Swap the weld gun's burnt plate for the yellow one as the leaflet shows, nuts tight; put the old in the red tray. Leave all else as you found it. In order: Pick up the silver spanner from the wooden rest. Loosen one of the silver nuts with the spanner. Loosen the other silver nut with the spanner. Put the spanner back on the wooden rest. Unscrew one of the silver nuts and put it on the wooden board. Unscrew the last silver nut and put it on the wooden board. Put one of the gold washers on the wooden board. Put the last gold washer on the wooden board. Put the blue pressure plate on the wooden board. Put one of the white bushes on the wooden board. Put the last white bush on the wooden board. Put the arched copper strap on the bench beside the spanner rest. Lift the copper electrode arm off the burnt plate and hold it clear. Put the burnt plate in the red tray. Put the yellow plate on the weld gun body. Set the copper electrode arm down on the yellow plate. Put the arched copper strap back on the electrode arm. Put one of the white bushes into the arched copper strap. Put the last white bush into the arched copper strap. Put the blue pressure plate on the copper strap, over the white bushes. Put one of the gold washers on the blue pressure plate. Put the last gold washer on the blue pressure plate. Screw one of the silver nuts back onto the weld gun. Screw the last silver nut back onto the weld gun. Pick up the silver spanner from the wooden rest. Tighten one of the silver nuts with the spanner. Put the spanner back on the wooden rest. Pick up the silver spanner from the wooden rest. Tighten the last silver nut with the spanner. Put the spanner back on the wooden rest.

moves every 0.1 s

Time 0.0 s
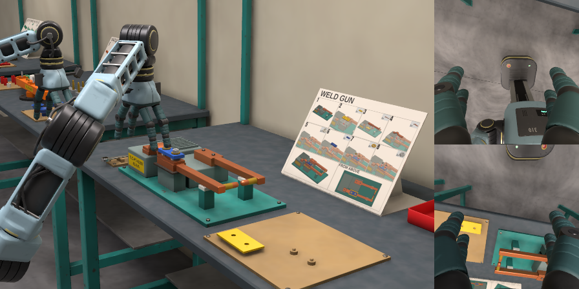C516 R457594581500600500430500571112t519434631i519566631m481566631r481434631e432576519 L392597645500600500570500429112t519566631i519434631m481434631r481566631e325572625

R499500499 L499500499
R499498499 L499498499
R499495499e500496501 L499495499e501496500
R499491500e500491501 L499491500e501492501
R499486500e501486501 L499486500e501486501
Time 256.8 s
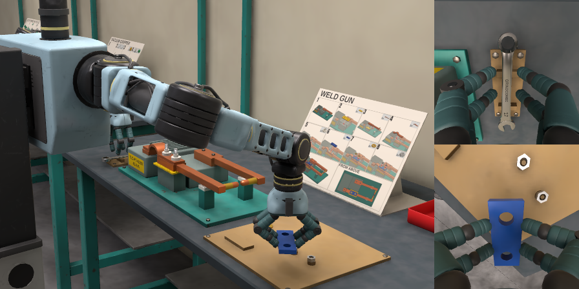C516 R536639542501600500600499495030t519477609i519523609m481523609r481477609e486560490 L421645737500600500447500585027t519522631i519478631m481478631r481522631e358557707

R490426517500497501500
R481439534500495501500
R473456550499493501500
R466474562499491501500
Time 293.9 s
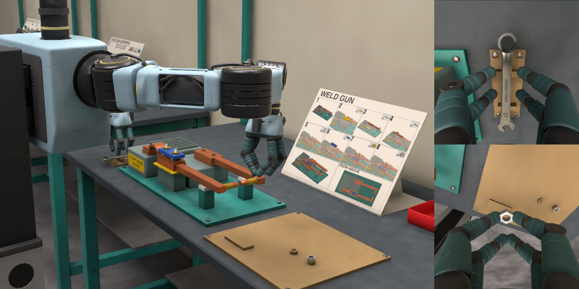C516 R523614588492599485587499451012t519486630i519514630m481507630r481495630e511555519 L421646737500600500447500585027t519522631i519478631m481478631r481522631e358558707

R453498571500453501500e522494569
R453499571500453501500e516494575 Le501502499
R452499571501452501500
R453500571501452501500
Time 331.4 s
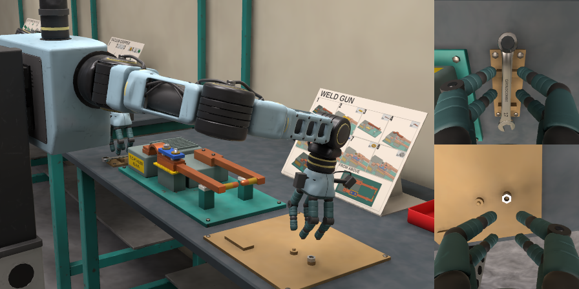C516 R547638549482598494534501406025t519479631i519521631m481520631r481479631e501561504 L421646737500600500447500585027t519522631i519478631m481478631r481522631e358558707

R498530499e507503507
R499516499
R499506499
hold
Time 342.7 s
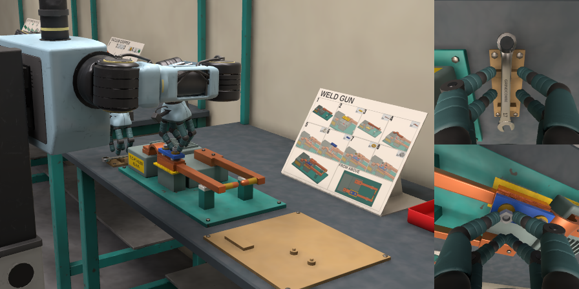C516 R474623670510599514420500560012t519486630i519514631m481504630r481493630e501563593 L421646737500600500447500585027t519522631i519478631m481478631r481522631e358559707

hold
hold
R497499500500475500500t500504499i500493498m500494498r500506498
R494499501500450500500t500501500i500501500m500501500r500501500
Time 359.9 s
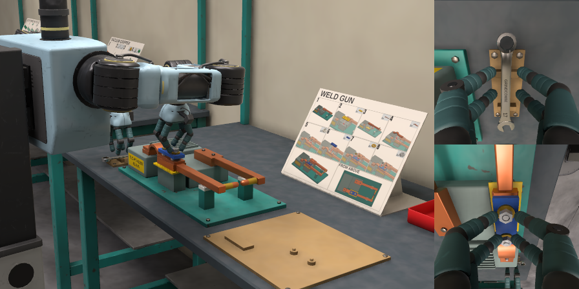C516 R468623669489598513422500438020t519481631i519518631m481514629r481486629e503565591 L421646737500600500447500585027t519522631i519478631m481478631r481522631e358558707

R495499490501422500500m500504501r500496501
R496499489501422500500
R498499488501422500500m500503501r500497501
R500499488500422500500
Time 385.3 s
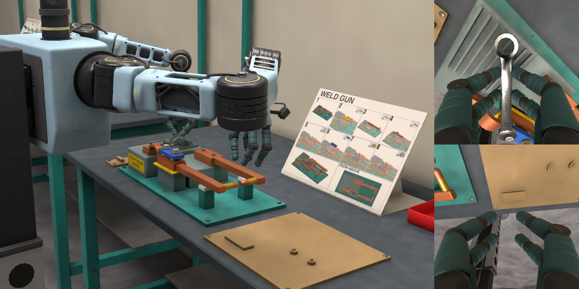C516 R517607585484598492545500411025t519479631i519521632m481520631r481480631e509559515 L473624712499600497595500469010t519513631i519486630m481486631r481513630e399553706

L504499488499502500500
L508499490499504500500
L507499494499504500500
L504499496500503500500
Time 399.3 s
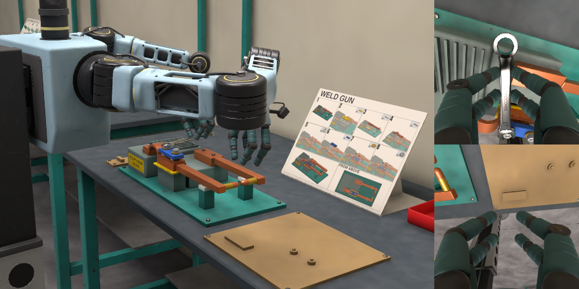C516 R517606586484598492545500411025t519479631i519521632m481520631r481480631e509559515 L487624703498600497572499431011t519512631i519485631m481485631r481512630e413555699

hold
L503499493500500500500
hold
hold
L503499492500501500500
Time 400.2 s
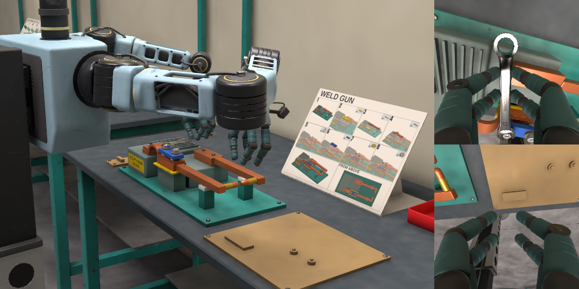C516 R517606586484598492545500411025t519479631i519521632m481520631r481480631e509559515 L487624702498600498571500430011t519512631i519485631m481485631r481512630e413555699

hold
hold
L503499492499501500500
L504499492
hold
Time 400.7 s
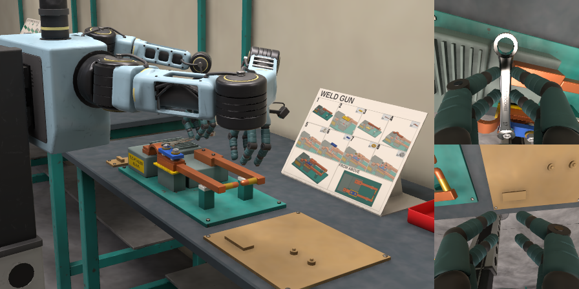C516 R517606586484598492545500411025t519479631i519521632m481520631r481480631e509559515 L488624702498600497571500429011t519512631i519485631m481485631r481512630e414555699

L503499492500501500500
hold
hold
L503498492500501499500
L504498492
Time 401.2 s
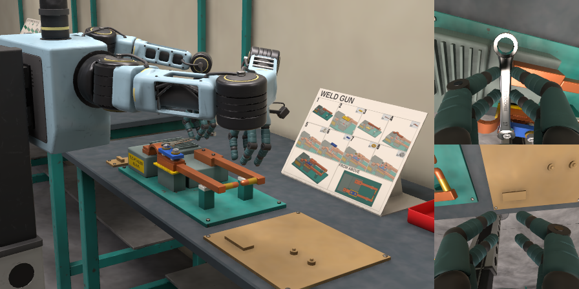C516 R517606586484598492545500411025t519479631i519521632m481520631r481480631e509559515 L488624702497600498570500429011t519512631i519485631m481485631r481512630e414555698

hold
L503499492499501500500
hold
hold
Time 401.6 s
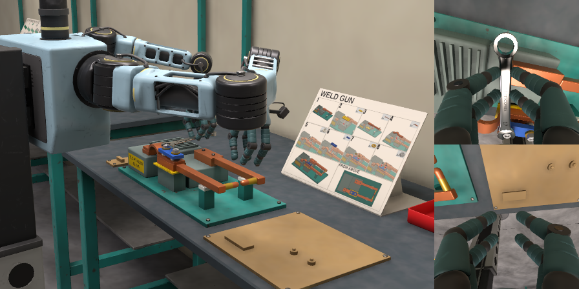C516 R517606586484598492545500411025t519479631i519521632m481520631r481480631e509559515 L488624702498600497569500428011t519512631i519485631m481485631r481512630e414555698

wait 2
L503498492500501499500
Lr500480490
L504498492
L503499492500501500500
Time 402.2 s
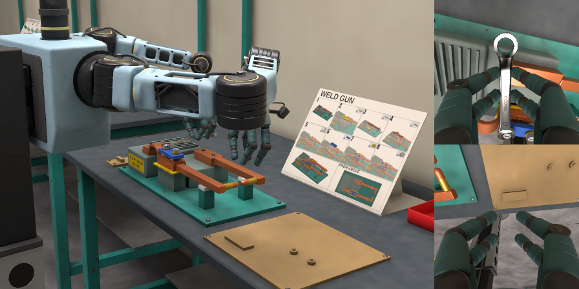C516 R517606586484598492545500411025t519479631i519521632m481520631r481480631e509559515 L488624702498600497569500427011t519512631i519485631m481485631r481512630e414555698

hold
hold
L503499492
L504498491499502499500
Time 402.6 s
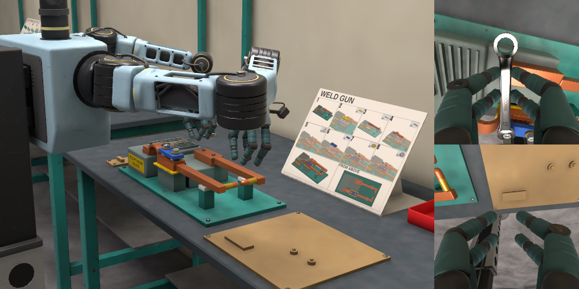C516 R517606586484598492545500411025t519479631i519521632m481520631r481480631e509559515 L488624702497600498568500427011t519512631i519485631m481485631r481512630e414555698

hold
hold
hold
L503499492500500500500
hold
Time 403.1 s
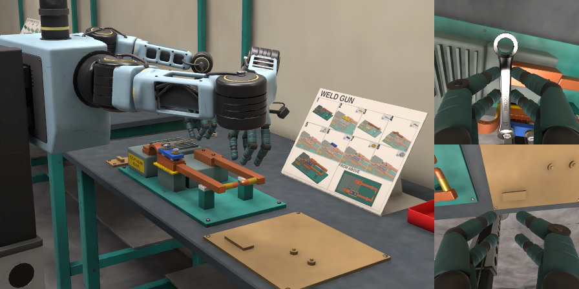C516 R517606586484598492545500411025t519479631i519521632m481520631r481480631e509559515 L489624701498600497567499426011t519512631i519485631m481485631r481512630e414555698

hold
L503499492500501500500
hold
hold
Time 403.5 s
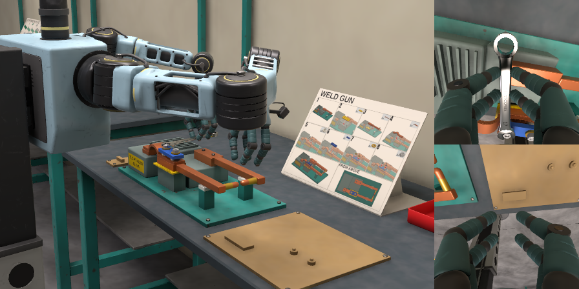C516 R517606586484598492545500411025t519479631i519521632m481520631r481480631e509559515 L489624701497600498567500426011t519512631i519485631m481485631r481512630e415555698

L503499492499501499500
hold
hold
hold
L503498492500501500500
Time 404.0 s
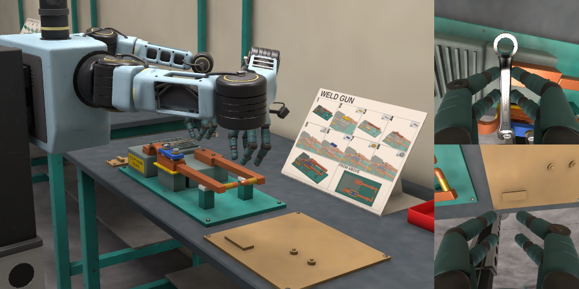C516 R517606586484598492545500411025t519479631i519521632m481520631r481480631e509559515 L489624701498600497566499425011t519512631i519485631m481485631r481512630e415555698

L504498491
hold
hold
hold
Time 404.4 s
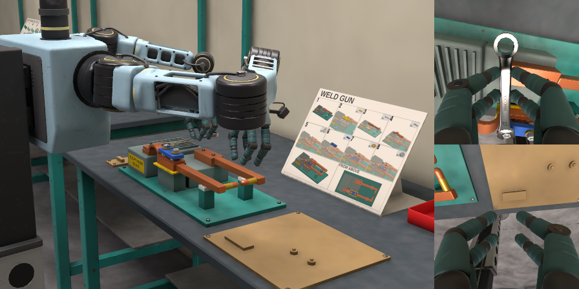C516 R517606586484598492545500411025t519479631i519521632m481520631r481480631e509559515 L489624701497600498566500425011t519512631i519485631m481485631r481512630e415555697

L503499492500501499500
L503499491500502499500
hold
hold
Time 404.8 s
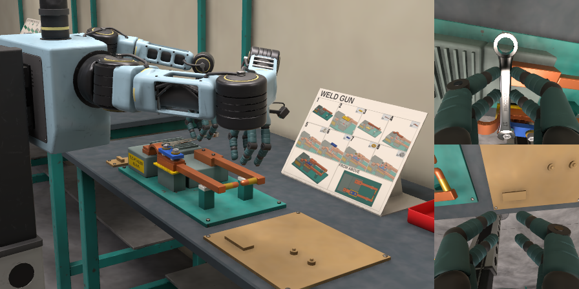C516 R517606586484598492545500411025t519479631i519521632m481520631r481480631e509559515 L489624700498600498565500424011t519512631i519485631m481485631r481512630e415555697

Lt499487495i501530482r501480491
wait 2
L503498491499501500500
L503498491499502500500
hold
L503499491
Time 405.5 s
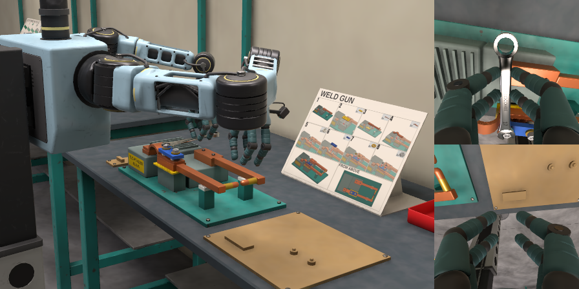C516 R517606586484598492545500411025t519479631i519521632m481520631r481480631e509559514 L490624700497600497564500423011t518512631i519485631m481485631r481512630e416555697

hold
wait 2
L503499492500501500500
L503499491
L503499491500502499500
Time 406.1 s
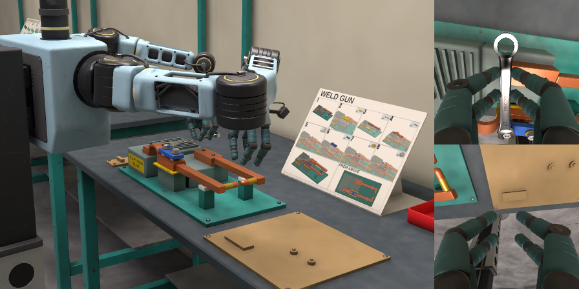C516 R517606586484598492545500411025t519479631i519521632m481520631r481480631e509559514 L490624700497600498563500423011t518512631i519485631m481485631r481512630e416555697

hold
hold
hold
L503498491
L503498491500501500500
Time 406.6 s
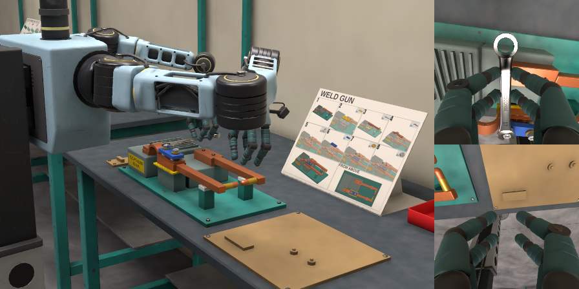C516 R517606586484598492545500411025t519479631i519521632m481520631r481480631e509559515 L490624700498600498562500422011t518512631i519485631m481485631r481512630e416555697

hold
L503499491
hold
hold
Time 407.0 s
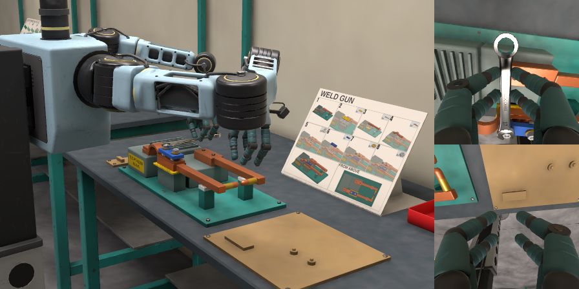C516 R517606586484598492545500411025t519479631i519521632m481520631r481480631e509559514 L490624699497600498562500421011t518512631i519485631m481485631r481512630e416555697

hold
L502499491499501499500
L503499491499502499500
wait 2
L502498491500501500500
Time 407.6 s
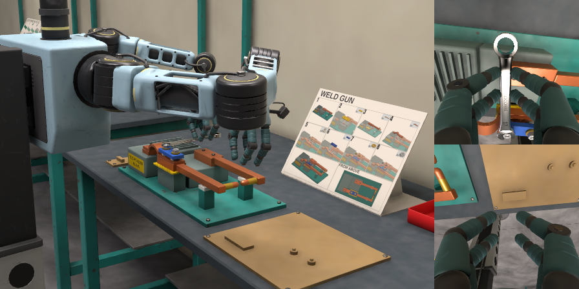C516 R517606586484598492545500411025t519479631i519521632m481520631r481480631e509559514 L491624699498600497561499421011t518512631i519485631m481485631r481512630e416555697

hold
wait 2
L503499491
L503499490500501500500
Lt500483491i500528485m500529485r500476486
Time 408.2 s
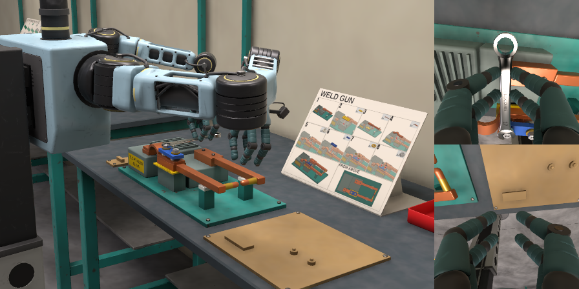C516 R517606586484598492545500411025t519479631i519521632m481520631r481480631e509559514 L491624699497600498560500420011t518512631i519485631m481485631r481512630e417555696

hold
L503499491499501499500
Lr500480488
Lt500490495i500520489m500522488r500486492
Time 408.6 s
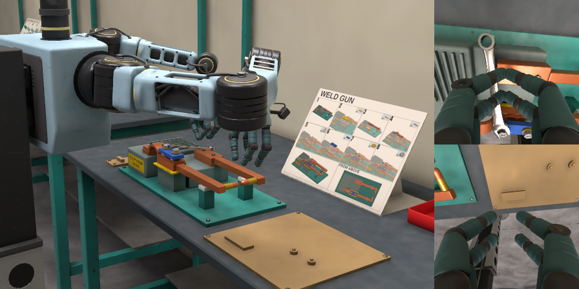C516 R517607584484598492545500410025t519479631i519521632m481520631r481480631e509559514 L492624696497600497559499419000t518504627i519494628m481493628r481503626e417555696

hold
Lt500503504i500498503m500499503r500506505
Lm500500502r500505505
L497499501501500500500i500500502m500501502
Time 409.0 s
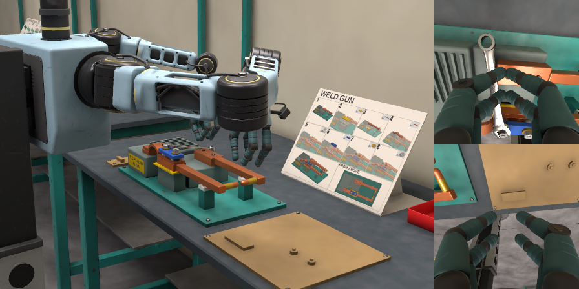C516 R517607585484598492545500411025t519479631i519521632m481520631r481480631e509559515 L492624697498600497559499420000t518506630i519492630m481492631r481507629e417555696

Lt501498501i500503501m500504501r500499502
Li500504500m500503500r500497500
L498500501t500498500i500503500r500497500
L498498500t500492496i500513494m500513493r500488494
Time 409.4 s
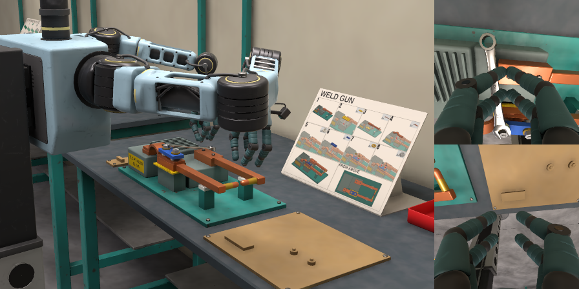C516 R517607585484598492545500411025t519479631i519521632m481520631r481480631e509559515 L492624697498600498559500420000t519506631i519493632m481494632r481508631e417555696

L498493500t500496498i500506497m500507497r500494498
L499488499
hold
L498494499r500495498
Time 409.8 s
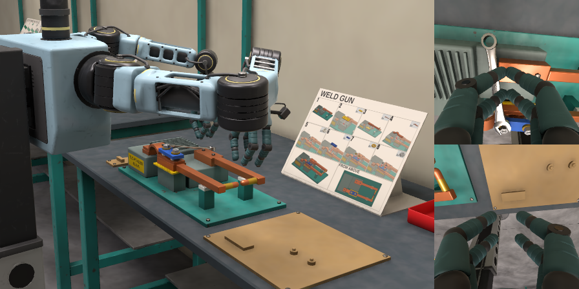C516 R517607585484598492545500411025t519479631i519521632m481520631r481480631e509559515 L492621697498600498559500420000t519505631i519493631m481495631r481507631e417554696

Lt500497499i500505498m500506498
Lm500505498
Lr500496498
L498496500t500497499
L498490500
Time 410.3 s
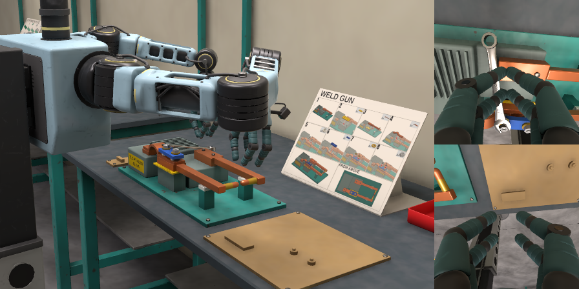C516 R517607585484598492545500411025t519479631i519521632m481520631r481480631e509559515 L491621697498600498559500420000t519506631i519493631m481495631r481507631e416554697

L499485500t500498499
L499482499i500504498
L499485499r500496498
L498490499
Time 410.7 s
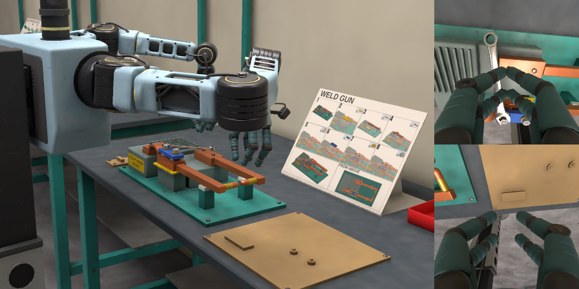C516 R517607585484598492545500411025t519479631i519521632m481520631r481480631e509559515 L491616697498600498559500420000t519506631i519493631m481495631r481507631e416552697

hold
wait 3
Lr500496498
L499499499m500504498
L500499498
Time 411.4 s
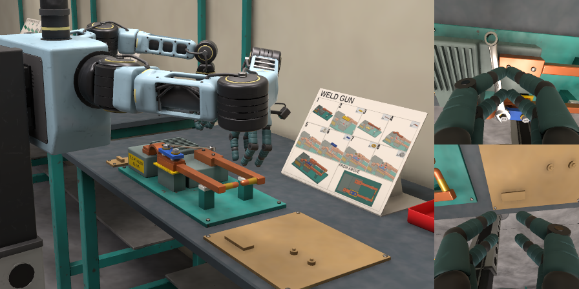C516 R517607585484598492545500411025t519479631i519521632m481520631r481480631e509559515 L491615697498600498559500420000t519506631i519493631m481495631r481508631e416551697

L500499497
hold
L499499499m500504498
Lr500497498
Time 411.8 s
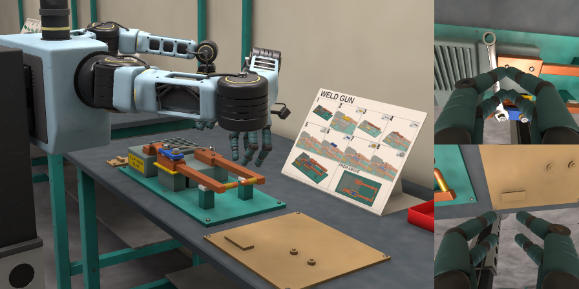C516 R517607585484598492545500411025t519479631i519521632m481520631r481480631e509559515 L492615696498600498559500420000t519506631i519493631m481495631r481508631e416551696

Lt500498499
hold
Lt500500499i500502498m500502498r500498499
Lt500511503i500491503m500490503r500509503
Lt500531506i500474505m500469506r500531506
Lt500549503i500451503m500448503r500546504
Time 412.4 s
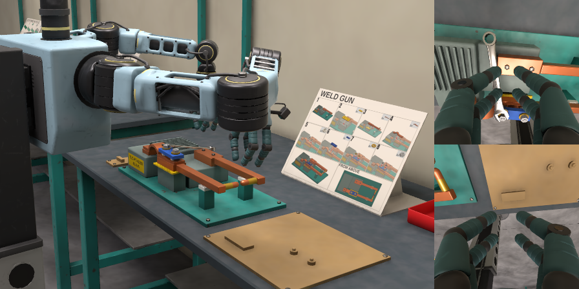C516 R517607585484598492545500411025t519479631i519521632m481520631r481480631e509559515 L492615696498600498559500420029t519525636i519479635m481479635r481523635e417551696

Lt500547498i500456501m500447498r500549499
Lt500531495i500462495r500534495
Lt500516495i500478495r500520495
Lm500492497
